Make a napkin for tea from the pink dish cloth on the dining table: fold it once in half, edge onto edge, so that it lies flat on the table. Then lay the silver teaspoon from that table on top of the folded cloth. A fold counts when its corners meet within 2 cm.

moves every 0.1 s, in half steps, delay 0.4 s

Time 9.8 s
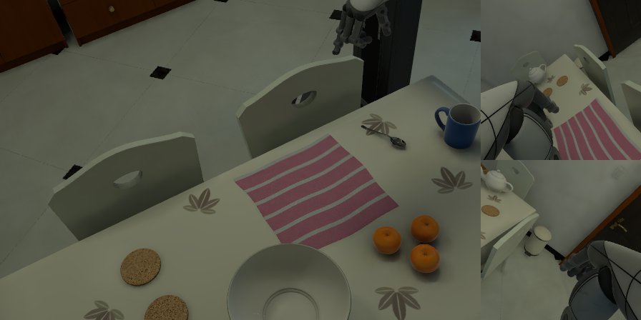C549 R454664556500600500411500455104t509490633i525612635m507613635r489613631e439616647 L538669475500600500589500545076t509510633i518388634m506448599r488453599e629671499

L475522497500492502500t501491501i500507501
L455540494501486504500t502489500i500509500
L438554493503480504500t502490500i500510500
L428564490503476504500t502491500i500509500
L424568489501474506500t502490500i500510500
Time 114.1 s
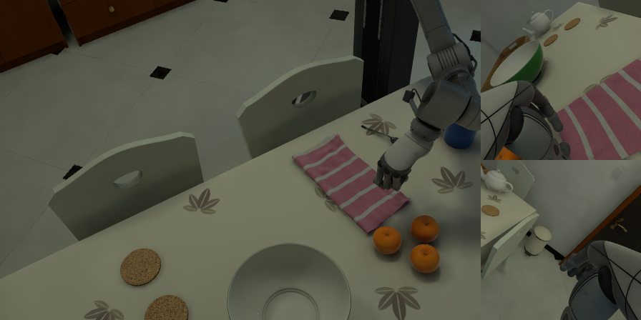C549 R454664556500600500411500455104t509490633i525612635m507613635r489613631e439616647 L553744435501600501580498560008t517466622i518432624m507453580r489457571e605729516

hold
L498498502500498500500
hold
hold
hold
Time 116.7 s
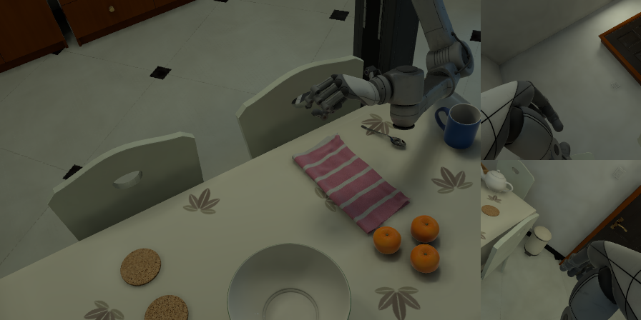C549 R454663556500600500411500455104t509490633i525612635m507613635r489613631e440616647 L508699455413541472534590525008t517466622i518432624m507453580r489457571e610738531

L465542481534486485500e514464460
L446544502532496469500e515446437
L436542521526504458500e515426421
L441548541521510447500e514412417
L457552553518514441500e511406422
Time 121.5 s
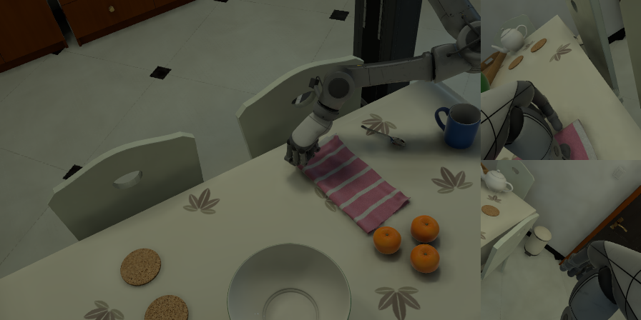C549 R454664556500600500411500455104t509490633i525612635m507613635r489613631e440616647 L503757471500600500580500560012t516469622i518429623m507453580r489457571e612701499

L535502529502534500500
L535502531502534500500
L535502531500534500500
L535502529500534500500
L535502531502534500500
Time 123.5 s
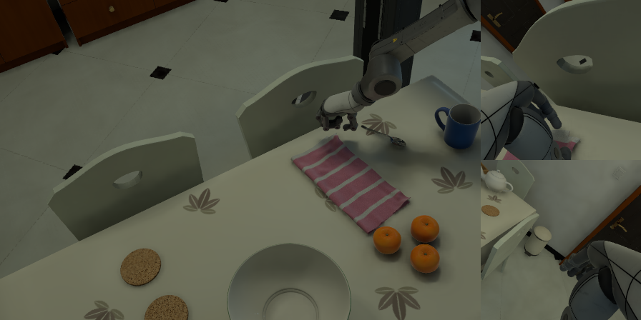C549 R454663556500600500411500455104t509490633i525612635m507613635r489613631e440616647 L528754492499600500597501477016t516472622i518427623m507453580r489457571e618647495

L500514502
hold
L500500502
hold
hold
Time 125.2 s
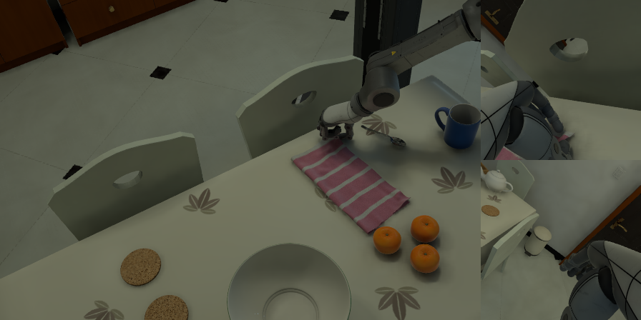C549 R454664556500600500411500455104t509490633i525612635m507613635r489613631e439616647 L527762491499600500597501477003t517463622i519434623m507453580r489457571e621659494

Lt501496500i500504500
Lt501496500i500505500
Lt501495500
Lt501494500i501506499
Lt501496498i501504498
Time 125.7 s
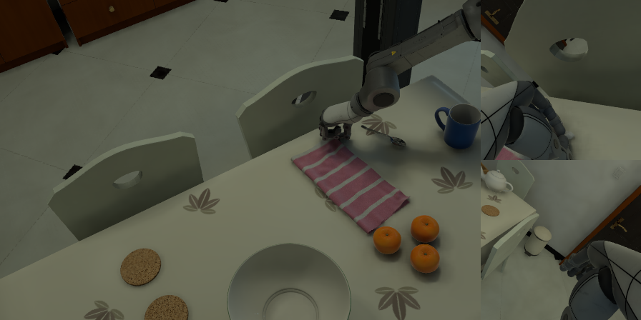C549 R454664556500600500411500455104t509490633i525612635m507613635r489613631e439616647 L527762491499600500597501477000t518457622i519440624m507453580r489457571e621659494

Lt501492497i501508496m500500498r500499498
Lt502490495i502511494m500500496r500500497
Lt501490496r500500497
Lt501490496m500500497r500500497
Lt501490496m500500497r500500497
Lt501490496m500500497r500500497
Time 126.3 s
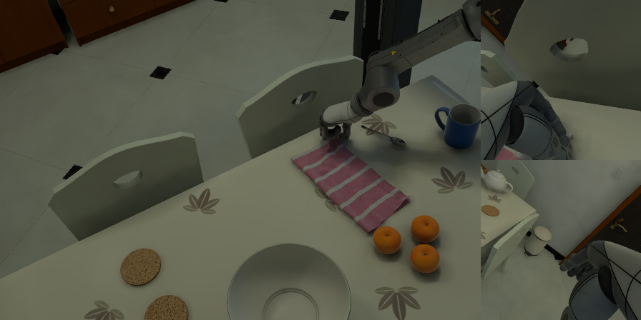C549 R454664556500600500411500455104t509490633i525612635m507613635r489613631e439616647 L527762491499600500597501477000t519456624i519442625m507453578r489456570e621659494

L500498502t501490496m500500497r500499497
L494494501t501490496m500500497r500499497
L488490498500502500500t501490496m500500497r500499497
L481492495500506500500t501490496m500500497r500499497
L479494493500506500500t501490496m500500497
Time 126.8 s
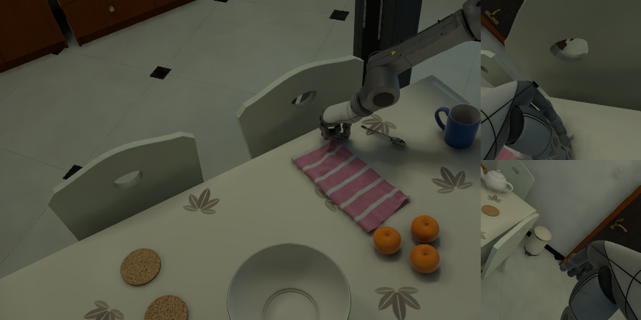C549 R454664556500600500411500455104t509490633i525612635m507613635r489613631e439616647 L527762491499600500597501477000t519455623i520442625m507453574r489456565e621659494

L477496493500506500500t501491496m500499498r500499498
L477498493498508500500t501491496m500499498r500499499
L479498493498508500500t501491496
L483496496500506500500t501491496
L490496497t501491496
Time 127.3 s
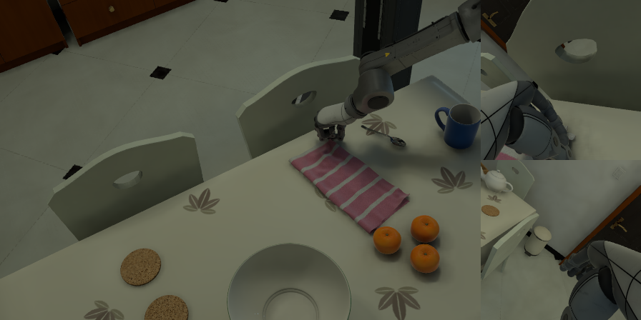C549 R454664556500600500411500455104t509490633i525612635m507613635r489613631e440616647 L523761489499600501596501473000t519454623i520444624m507452569r489455561e618661493

Lt501491496
Lt501491496
Lt501491496
L502496502t501491496
L499482496500498500500t501491496
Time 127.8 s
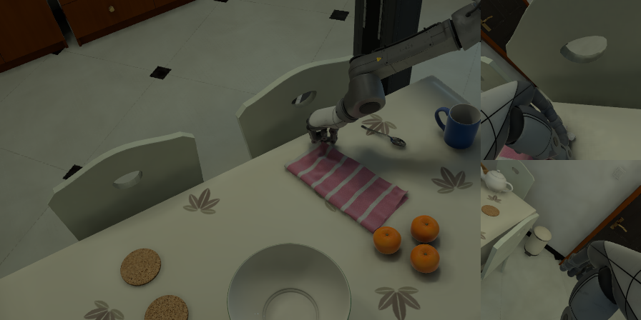C549 R454664556500600500411500455104t509490633i525612635m507613635r489613631e440616647 L518761487499600500595501469000t519454623i520443624m507452567r489454560e616666492

L498468488500496500500t501491496
L497458476500494500500t501491496
L495454468502492500500t501491496
L492454461506490499500t501491496
L494460456508490499500t501491496
L495468462508490499500t501491496
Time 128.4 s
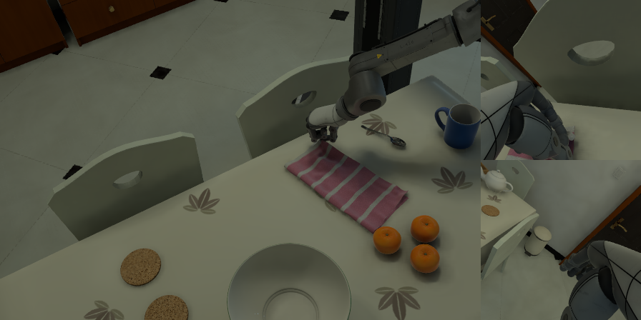C549 R454664556500600500411500455104t509490633i525612635m507613635r489613631e439616647 L518757485499600500596501471000t519454623i520443624m507452567r489454560e616663492

L496476472506492499500t501491496
L498488486t501491496
L499494496t501491496
Lt501491496
Lt501491496
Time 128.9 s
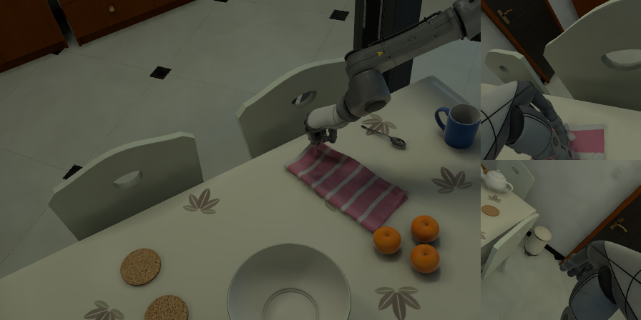C549 R454664556500600500411500455104t509490633i525612635m507613635r489613631e440616647 L516747475500600506598502479000t519454623i520443624m507452567r489454560e614658491

L501500506t501491496
L502508516498500500500t501491496
L506520527494500501500t501491496
L506528540492500501500t501491496
L505534546492500501500t501491496
L504530540494500501500t501491496
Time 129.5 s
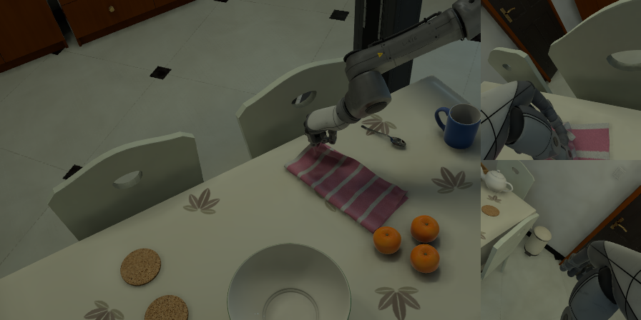C549 R454664556500600500411500455104t509490633i525612635m507613635r489613631e439616647 L516746473500600507598502480000t519454623i520443624m507452567r489454560e614659491

L503522532494500501500t501491496
L501510520t501491496
Lt501491496
Lt501491496
Lt501491496
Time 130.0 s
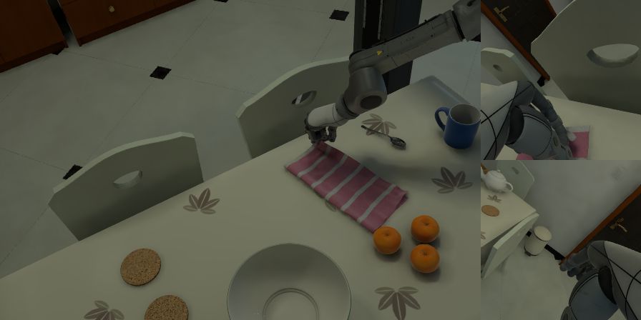C549 R454663556500600500411500455104t509490633i525612635m507613635r489613631e439616647 L517754482500600501598501480000t519454623i520443624m507452567r489454560e615660492

L501500504t501491496
L497508508t501491496
L494518513t501491496
L492522515t501491496
L494520515t501491496
L497512510t501491496
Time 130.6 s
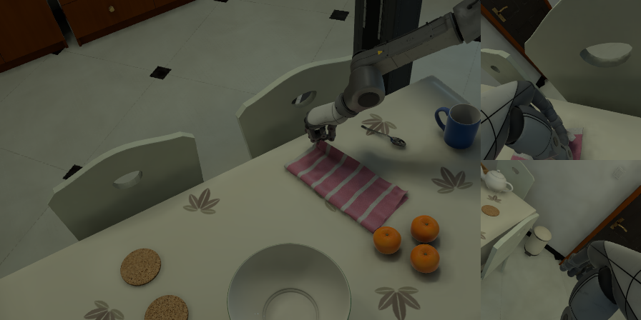C549 R454664556500600500411500455104t509490633i525612635m507613635r489613631e440616647 L516756484499600500598501480000t519454623i520443624m507452567r489454560e616661492

L499502504t501491496
Lt501491496
Lt501491496
Lt501491497
Lt500497498i500503497m500501503r500501503
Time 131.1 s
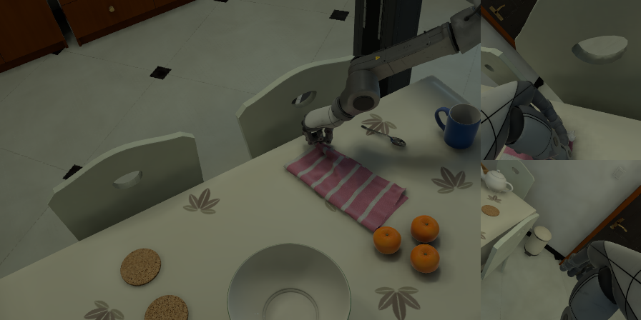C549 R454664556500600500411500455104t509490633i525612635m507613635r489613631e439616647 L515761487499600500598501480000t519454623i520443624m507452567r489454560e616669492

Lt499507499i499493499m500501506r500501506
Lt498514499i498487499m500501511r500502510
Lt498515500i498487500r500502508
Lt498509500m499500506
hold
Lm500500501
hold
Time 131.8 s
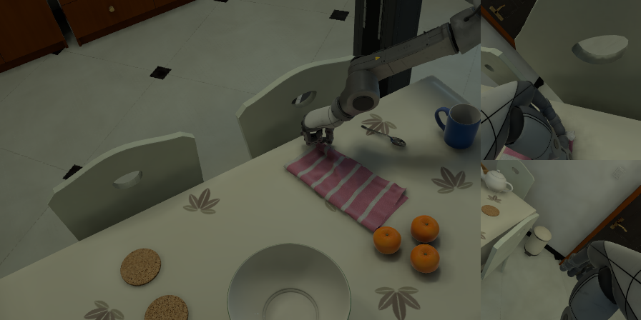C549 R454664556500600500411500455104t509490633i525612635m507613635r489613631e439616647 L515761487499600500598501480004t517463622i519434623m507453576r489456568e616669492

hold
L502482502
L502464502500498500500
L504458501500490500500
L506462501500482500500
L506468499500476500500
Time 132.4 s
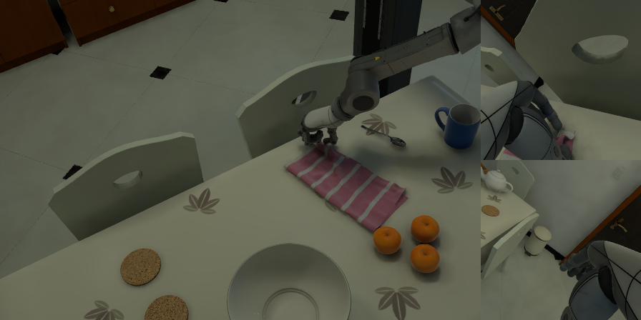C549 R454664556500600500411500455104t509490633i525612635m507613635r489613631e440616647 L515761487499600500598501480012t516469622i518429623m507453580r489457571e616669492

L508474499500472500500
L508478499500470500500
L508482499500474500500
L506486499500480500500e513514506
L504488501498484500500e508512503
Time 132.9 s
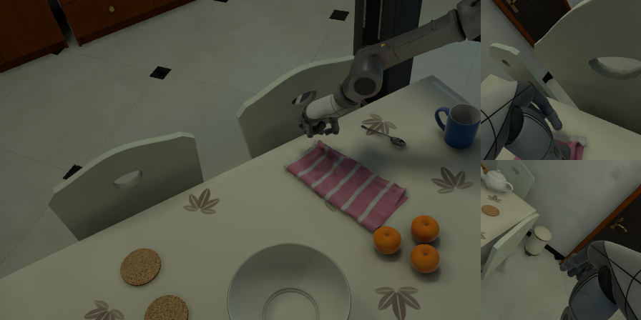C549 R454663556500600500411500455104t509490633i525612635m507613635r489613631e439616647 L516751486500600500600500495012t516469622i518429623m507453580r489457571e618661493

Le504510501
L502496502
L502498502500500500500
hold
Li500500501
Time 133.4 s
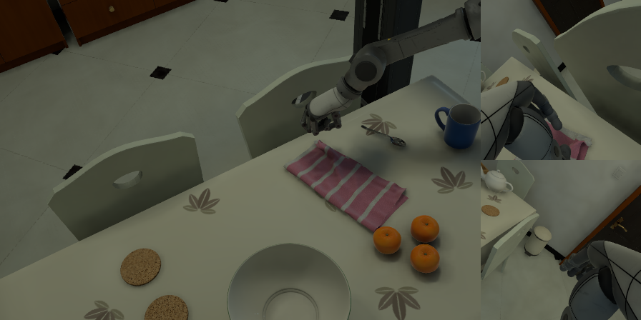C549 R454664556500600500411500455104t509490633i525612635m507613635r489613631e440616647 L517748486500600500599500515012t516469622i518429623m507453580r489457571e623664496

Lt499503503i499495505
Lt497514510i498482511
Lt494529512i498469511
Lt494533507i500467504
Lt496526501
Li501491498
Lt499506499
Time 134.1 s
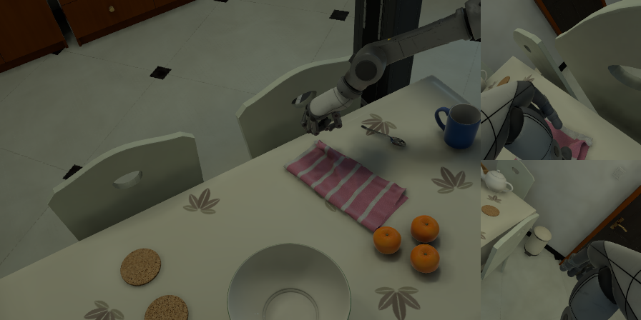C549 R454664556500600500411500455104t509490633i525612635m507613635r489613631e440616647 L517748485500600500599500515021t515474627i517421630m507453580r489457571e624664496

Li500499500
Lt500498500i499503501
L501500496500498500500t501494501i500510502
L500502486500494500500t501491500i500512501
L499504480500492500500t501490500i500512500
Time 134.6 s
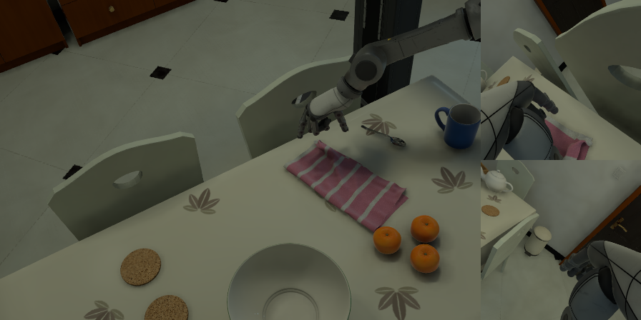C549 R454664556500600500411500455104t509490633i525612635m507613635r489613631e440616647 L517748485500600500599500515072t509509633i517388634m507453580r489457571e624664496

L499504478500492500500t502490500i500504500
L499502478500492500500t501496500i500503500
L499502476498490500500i500502500
L499504478498490500500t500494500i500509500m500500499r500500499
L499504478498492500500t500499500i500501500m500500501r500500501
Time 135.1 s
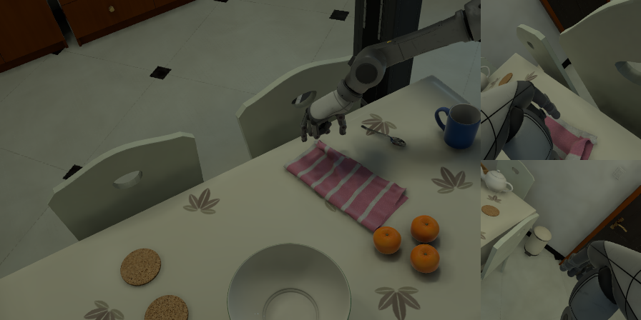C549 R454664556500600500411500455104t509490633i525612635m507613635r489613631e440616647 L517749482500600500598500518057t510500634i516401635m507453580r489457571e623665496

L499504478500492500500t500499500i500498500r500500501
L499504480500492500500m500500501
L500500486
hold
hold
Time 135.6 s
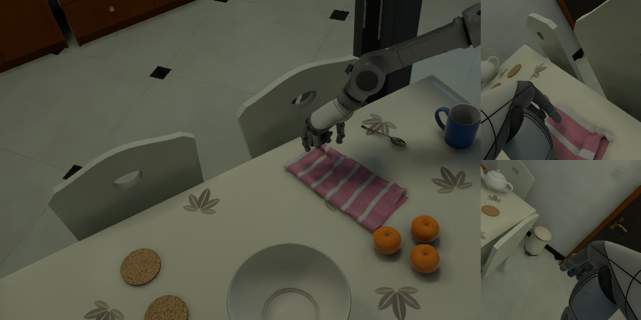C549 R454663556500600500411500455104t509490633i525612635m507613635r489613631e440616647 L516750475500600500596500527047t511493634i516407636m507453580r489457571e622670496

L500512502498498502500
L500526502
L502528502
L501524504498500502500
L501518504
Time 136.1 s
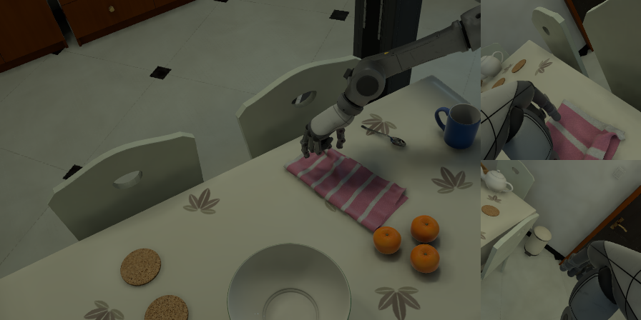C549 R454663556500600500411500455104t509490633i525612635m507613635r489613631e440616647 L516751472500600500595500530049t511494634i516404635m507453581r489457572e622672496

L503512504
L502506502
hold
hold
hold
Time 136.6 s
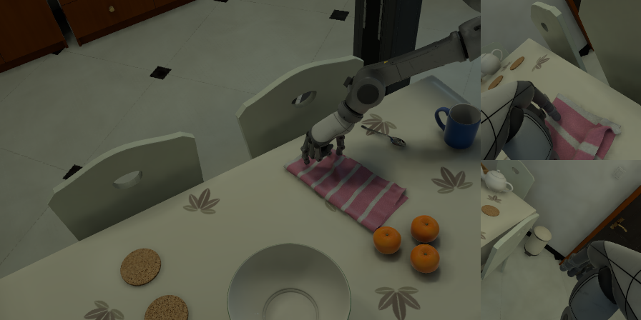C549 R454664556500600500411500455104t509490633i525612635m507613635r489613631e440616647 L516758472498600499595502531049t511494634i516404635m507453581r489457572e623679497

hold
L500500502
L500502502
L501502504
L501502504
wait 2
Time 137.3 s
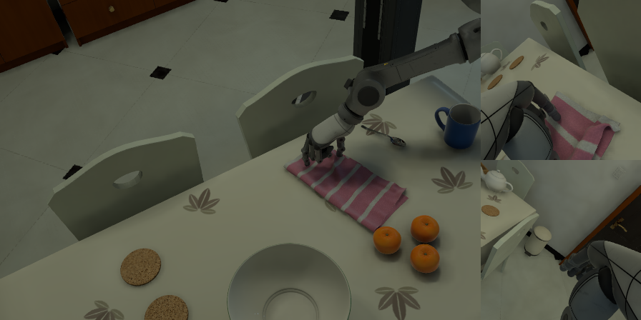C549 R454664556500600500411500455104t509490633i525612635m507613635r489613631e440616647 L516759472498600499595502531049t511494634i516404635m507453581r489457572e623681497

Lt500501500i500498500
L500502502500500502500t499506500i500494500
L498502500t498510500i500491500
L496502501t498514499i500490500
L496502501t498516497i500491499
L496502501t498513496
